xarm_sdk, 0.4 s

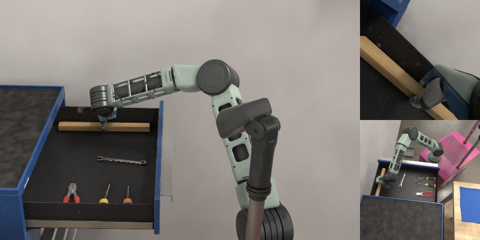R 1021 -95 30, 11 -11 -99, 70 -70 16, 15, tips 13 19 105, 12 57 105, 6 38 53, -9 35 47, -18 35 43. Camera -409 1000 985, 61 -64 -46, -71 -70 3
arm.set_servo_cartesian([1021.5, -95.3, 30.2, 170.9, 0.2, 45.1])
arm.set_gripper_position(162)
arm.move_thumb(12.9, 19.2, 104.5)
arm.move_index(12.3, 56.7, 105.5)
arm.move_middle(5.5, 37.7, 53.2)
arm.move_ring(-8.8, 35.1, 47.1)
arm.move_little(-18.3, 34.9, 42.9)

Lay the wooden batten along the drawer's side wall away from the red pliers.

arm.set_servo_cartesian([1022.7, -97.6, 15.4, 170.9, 0.3, 45.1])
arm.set_gripper_position(144)
arm.move_thumb(12.8, 18.2, 104.5)
arm.move_index(12.4, 57.7, 105.5)
arm.move_middle(5.5, 37.7, 53.1)
arm.move_ring(-8.8, 34.2, 47.1)
arm.move_little(-17.8, 34.1, 43.5)
